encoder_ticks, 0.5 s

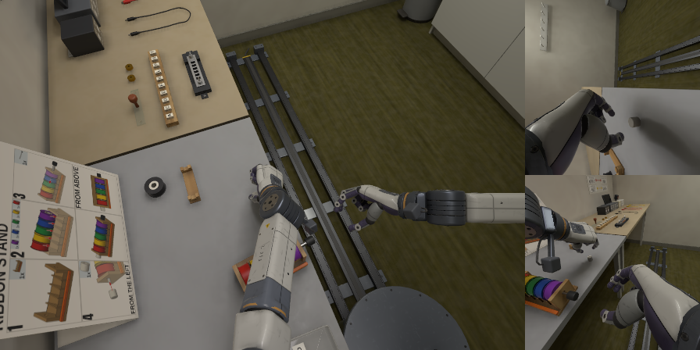R joints 5 18 -54 103 -11 -42 88, 422 67 74, 10 65 -75, 99 -13 1, 42, tips 15 18 125, 24 75 125, 6 75 125, -10 40 66, -21 39 59. L joints 41 39 -74 83 9 -31 8, 625 205 62, 49 35 -80, -58 81 0, 22, tips 15 -21 125, 15 -72 125, 6 -43 74, -10 -40 66, -21 -39 60. Torso joints 801. Base. Camera 300 373 814, 41 -24 -88, -56 -82 -4
2102,2255,1437,3216,1919,1570,3048,42,15,18,125,24,75,125,6,75,125,-10,40,66,-21,39,59,2516,2495,1211,2990,2156,1693,2143,22,15,-21,125,15,-72,125,6,-43,74,-10,-40,66,-21,-39,60,801,0,0,2048

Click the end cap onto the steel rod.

2096,2255,1435,3200,1933,1624,3058,42,15,18,125,24,75,125,6,76,125,-10,40,66,-21,38,58,2512,2491,1213,2980,2151,1700,2145,22,15,-21,125,15,-72,125,6,-43,73,-10,-40,66,-21,-39,60,800,0,0,2048
